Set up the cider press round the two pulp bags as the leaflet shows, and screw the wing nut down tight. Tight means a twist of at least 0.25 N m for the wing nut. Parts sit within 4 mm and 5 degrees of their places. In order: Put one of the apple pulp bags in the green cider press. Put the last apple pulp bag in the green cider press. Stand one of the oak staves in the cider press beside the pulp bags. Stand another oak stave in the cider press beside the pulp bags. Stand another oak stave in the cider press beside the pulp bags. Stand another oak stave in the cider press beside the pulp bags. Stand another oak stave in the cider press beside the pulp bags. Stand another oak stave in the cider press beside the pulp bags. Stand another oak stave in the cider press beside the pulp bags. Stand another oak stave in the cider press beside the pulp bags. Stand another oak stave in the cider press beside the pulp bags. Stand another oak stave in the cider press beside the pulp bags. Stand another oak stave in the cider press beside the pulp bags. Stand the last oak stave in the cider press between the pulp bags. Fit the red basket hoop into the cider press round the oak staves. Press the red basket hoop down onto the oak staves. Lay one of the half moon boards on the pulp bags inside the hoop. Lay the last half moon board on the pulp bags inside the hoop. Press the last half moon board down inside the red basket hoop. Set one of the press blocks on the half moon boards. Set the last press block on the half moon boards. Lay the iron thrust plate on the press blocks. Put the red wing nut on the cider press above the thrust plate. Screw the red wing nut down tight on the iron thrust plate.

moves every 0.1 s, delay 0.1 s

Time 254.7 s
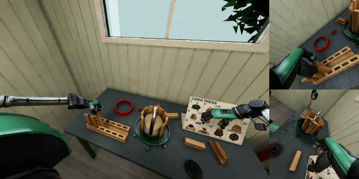C536 R617625328500600500415500552066t515506624i521587626m504587626r487587622l473589609e605570244 L436628358501600500466500406009t515466624i523443625m507443625r490458558l479460553e383532281

L539497484500494498500r500499498l500499499
L540495485500494498500
L541496484500494499500
L541496484500494499500
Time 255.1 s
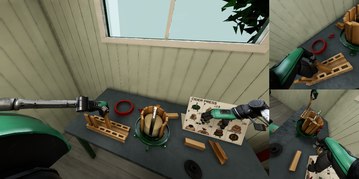C536 R617626328500600500415500552066t515506624i521587626m504587626r487587622l473589609e605570244 L453626351503600500475501403009t515466624i523443625m507443625r490458556l478459551e384536283

L541496484500494498500
L541496483500495498500
L541497483500495498500
L540498483500494499500
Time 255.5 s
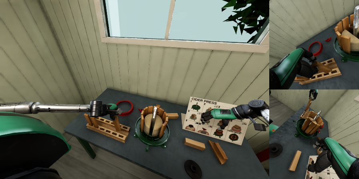C536 R618625328500600500415500552066t515506624i521587626m504587626r487587622l473589609e605570244 L471625344505600500483501401009t515466624i523443625m507443625r490458556l478458551e388545290

L540497483500494499500
L540496484500494498500
L540496484500494498500
L540497482500494499500
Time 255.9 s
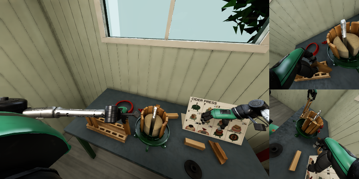C536 R617625328500600500415500552066t515506624i521587626m504587626r487587622l473589609e605570244 L488623336508600501493502400009t515466624i523443625m507443625r490458556l478458551e397559298

L540497482500494499500
L541497483500495499500
L541497484500495498500
L540497484500494498500e545525512
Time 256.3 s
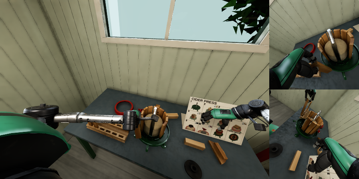C536 R617625328500600500415500552066t515506624i521587626m504587626r487587622l473589609e605570244 L506622329510600502501502400009t515466624i523443625m507443625r490458556l478458551e413573304

L541498486500494499500
L542500489500494499500
L541501495500494498500
L536505501500495498500
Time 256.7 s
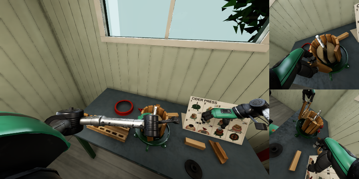C536 R617624328500600500415500552066t515506624i521587626m504587626r487587622l473589609e605570244 L524621323512599503511501401009t515466624i523443625m507443625r490458556l478458551e434582308

L525507507500497499500e526502501
L514507511500498499500
L506506514
L500506514
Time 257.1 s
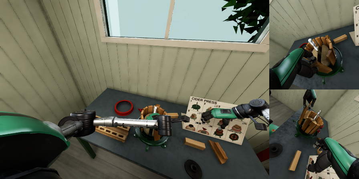C536 R617625328500600500415500552066t515506624i521587626m504587626r487587622l473589609e605570244 L534624326513599503516501401009t515466624i523443625m507443625r490458556l478458551e446584308

L498504511
L499502508t502481493i499509496m498511494r500499500
L500501504
hold
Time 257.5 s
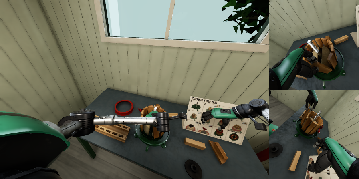C536 R617625328500600500415500552066t515506624i521587626m504587626r487587622l473589609e605570244 L534626331513599503516501401009t515466624i524443625m506443625r490457556l478458551e446584308

hold
hold
L500501500
L500503501
L501504501499501500500
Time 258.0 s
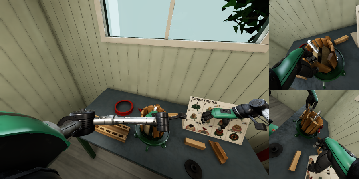C536 R617625328500600500415500552066t515506624i521587626m504587626r487587622l473589609e605570244 L534626331513599503516501401009t515466624i524443624m505443624r490457556l478458551e446584308

L502504501
L502504502499501500500
L502504502
L501504501
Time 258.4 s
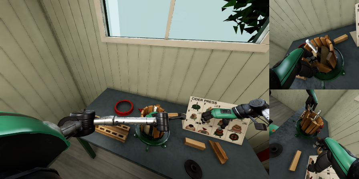C536 R617625328500600500415500552066t515506624i521587626m504587626r487587622l473589609e605570244 L535628332513599502514500401009t515466624i524443624m505443624r490457556l478458551e446585308

L501504500
L500505500
L500505500
L499505500
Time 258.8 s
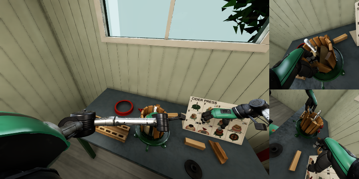C536 R617625328500600500415500552066t515506624i521587626m504587626r487587622l473589609e605570244 L535630332513599501514499401009t515467624i524443624m505443624r490457556l478458551e447585307

L499505500
L498504500
L498502499
L497501499t501480493i498509497
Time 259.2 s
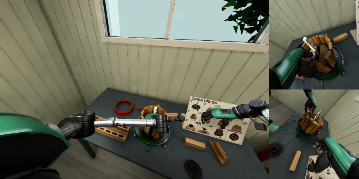C536 R617625328500600500415500552066t515506624i521587626m504587626r487587622l473589609e605570244 L535633332513599501514499401009t515466624i524443624m505443624r490457556l478458551e446586307

L497500499
L497500500
L498501500
L501502500
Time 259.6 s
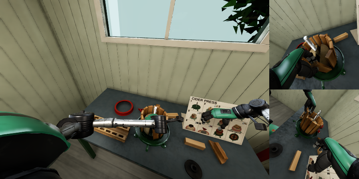C536 R617625328500600500415500552066t515506624i521587626m504587626r487587622l473589609e605570244 L534633332513599501514500401009t515467624i524443625m505443624r490457556l478458551e445586307

L503502500499501502500
L504502500499501503500
L505501501500500503500
L506501501500500503500e511497503
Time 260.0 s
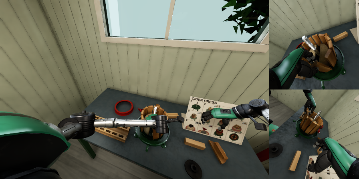C536 R617625328500600500415500552066t515506624i521587626m504587626r487587622l473589609e605570244 L534634332511599500513499401009t515467624i524443625m505443624r490457556l478458551e447586307

L506501501499500503500
L506501501499500504500
L506501500499500504500
L506501501500500503500
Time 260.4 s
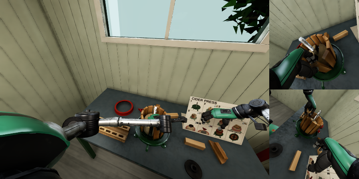C536 R617625328500600500415500552066t515506624i521587626m504587626r487587622l473589609e605570244 L537635332506600500513499401009t515467624i524443625m505443624r490457556l478458551e452585307

L506501501500500503500
L505501501500500503500
L504502500499500503500
L502503500
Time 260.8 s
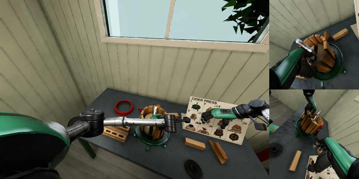C536 R617625328500600500415500552066t515506624i521587626m504587626r487587622l473589609e605570244 L539635333501600499514499401009t515467624i524443625m505443624r490457556l478458551e456585308

L500500500500500500500
hold
hold
hold
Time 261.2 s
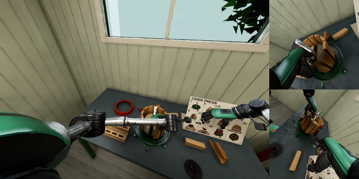C536 R617625328500600500415500552066t515506624i521587626m504587626r487587622l473589609e605570244 L540635333500600499514499401009t515467624i524443625m505443624r490457556l478458551e457585307

Lt500480493i498510496m500510495
hold
Lt500482494i498509497m500509496
Lt500492498i499504499m500504499
Lt501500500i500499500m499500500
Lt500501500i500499500m500499500
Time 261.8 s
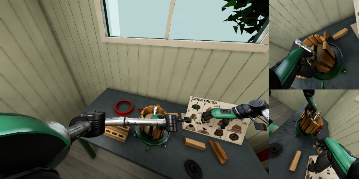C536 R617625328500600500415500552066t515506624i521587626m504587626r487587622l473589609e605570244 L540635333500600499514499401009t515467624i524443625m505443624r490457556l478458551e457585307

Lt500501500i500498500m500498500
Lt500502500i500498500m500498500
Lt500503500i500496500m500496500
Lt500509500i500490500m500490500r500502503l500501501
Li500489500m501489500r500503504l501502505
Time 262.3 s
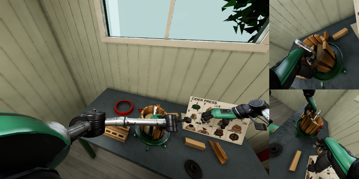C536 R617625328500600500415500552066t515506624i521587626m504587626r487587622l473589609e605570244 L540636333500600499514499401016t515470625i524439625m505440625r490457556l478458551e457585307

Lt500506500m501491501r500502506l500501504
Ll500501503
Lr500500502l500500502
L500499500r500500502
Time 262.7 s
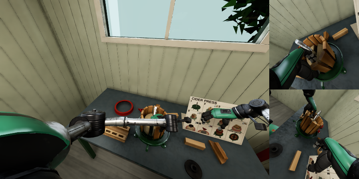C536 R617625328500600500415500552066t515506624i521587626m504587626r487587622l473589609e605570244 L540636333500600499514499401035t515478625i524429625m506428625r490460562l478460556e457585307

L500494500r500500502l500500502
L500488499r500500502
L499482499r500500502l500500502
L498477499r500500502
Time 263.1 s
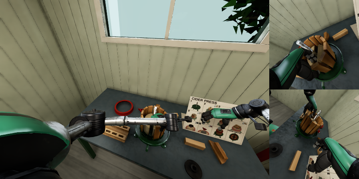C536 R617625328500600500415500552066t515506624i521587626m504587626r487587622l473589609e605570244 L540633333500600499514499401036t515479625i524428625m506428626r490460564l478460558e457584308

L499482500l501500501
L499492500
hold
L500500500
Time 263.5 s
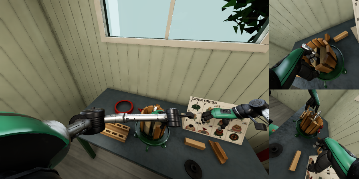C536 R617625328500600500415500552066t515506624i521587626m504587626r487587622l473589609e605570244 L539626333500600499514499401036t515479625i524428625m506428626r490460566l479460559e457583309

L500500500
L492495498500501501500
L480489496500502501500
L468490498500504500500
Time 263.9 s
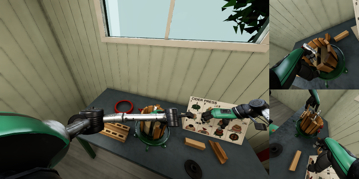C536 R617625328500600500415500552066t515506624i521587626m504587626r487587622l473589609e605570244 L535624332499600499512499401036t515479625i524428625m506428626r490460566l479460559e453582310

L460495501500505500500e456493503
L456498505500505500500
L456501510500505500500
L457502512499505500500
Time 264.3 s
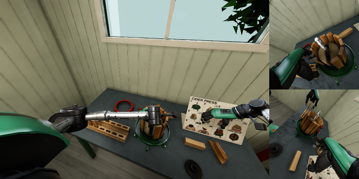C536 R618625328500600500415500552066t515506624i521587626m504587626r487587622l473589609e605570244 L520623334500600500505500400036t515479625i524428625m506428626r490460566l479460559e438580310

L457501512499505500500
L457500512500505500500e453477490
L456501512500505500500
L457500513500505500500
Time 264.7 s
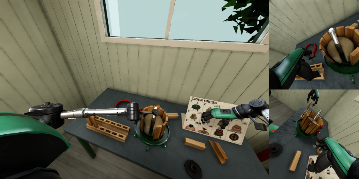C536 R617625328500600500415500552066t515506624i521587626m504587626r487587622l473589609e605570244 L501624339500600499498499400036t515479625i524428625m506428626r490460566l479460559e417573307

L458500512500504500500
L458501512500504500500
L458502513500505500500
L457503512500505500500
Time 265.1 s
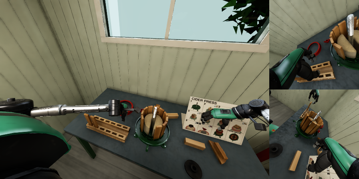C536 R617625328500600500415500552066t515506624i521587626m504587626r487587622l473589609e605570244 L482624345499600499491499400036t515479625i524428625m506428626r490460566l479460559e400561300

L457503512500505500500
L457502512500505500500
L457501513500505500500
L458501514500505500500
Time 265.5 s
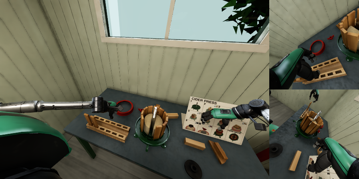C536 R617625328500600500415500552066t515506624i521587626m504587626r487587622l473589609e605570244 L463625351499600499483499402036t515479625i524428625m506428626r490460566l479460559e389547291

L457503513500505500500
L457503512500505499500
L458502512500504499500
L459503512500504500500
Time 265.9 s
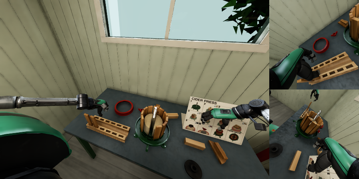C536 R617625328500600500415500552066t515506624i521587626m504587626r487587622l473589609e605570244 L445627357500600499475499403036t515479625i524428625m506428626r490460566l479460559e384536284

L459506513501505500500
L461511513501505500500
L463516511500505500500
L468520510500504500500
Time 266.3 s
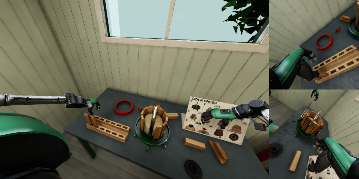C536 R617625328500600500415500552066t515506624i521587626m504587626r487587622l473589609e605570244 L427630362500600500468500405036t515479625i524428625m506428626r490460566l479460559e383531282

L475523509500503500500
L484524505
L493524502
L498524500
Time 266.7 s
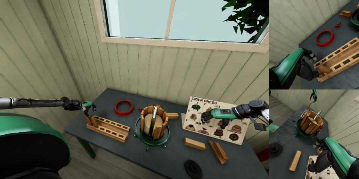C536 R618625328500600500415500552066t515506624i521587626m504587626r487587622l473589609e605570244 L418641365500600499465500406036t515479625i524428625m506428626r490460566l479460559e384536284

L499524500
L499519501
L500513500
L500507500
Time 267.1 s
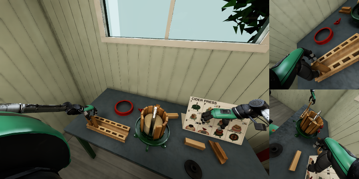C536 R617625328500600500415500552066t515506624i521587626m504587626r487587622l473589609e605570244 L418650366500600499465500406036t515479625i524428625m506428626r490460566l479460559e386543286

hold
L500500500500501500500
hold
hold
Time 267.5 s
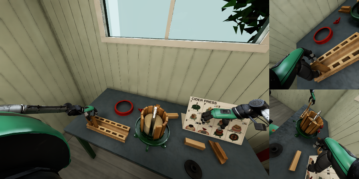C536 R617625328500600500415500552066t515506624i521587626m504587626r487587622l473589609e605570244 L418651366500600499464499407036t515479625i524428625m506428626r490460566l479460559e386545287

Lt500498500m500502500
Lt500494500i500504501m500506500
hold
Lt500495500i500505500m500506500
Lt500495500i500507500m500506500
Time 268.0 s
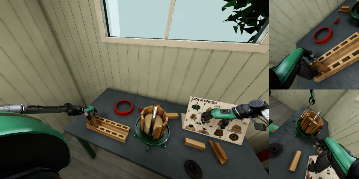C536 R617625328500600500415500552066t515506624i521587626m504587626r487587622l473589609e605570244 L418651366500600499464500407027t515474625i524431626m506433626r490460566l479460559e386545287

Lt500495500i500507500m500506500
Lt500495500i500506500m500506500
Lt500495500i500507500m500506500
Lt500495500i500507500m500506500
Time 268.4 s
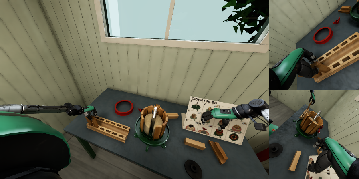C536 R617625328500600500415500552066t515506624i521587626m504587626r487587622l473589609e605570244 L418651366500600499464500407014t515468625i524439626m506440626r490460566l479460559e386545287

Lt500500499i499507499m500501499
Lt500492497i499504498m500504497r500500499
Lt502482494i498506497m500507496r500500497l500500498
Lt503475491i498508496m499510495
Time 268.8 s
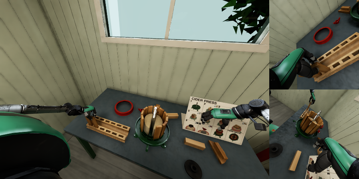C536 R617625328500600500415500552066t515506624i521587626m504587626r487587622l473589609e605570244 L418651366500600499464500407011t515469625i524444626m506443625r490460566l479460559e386545287

Li498510496r500500497l500500497
Lr500500497
Lr500500497l501499498
Lr500500497l501499498
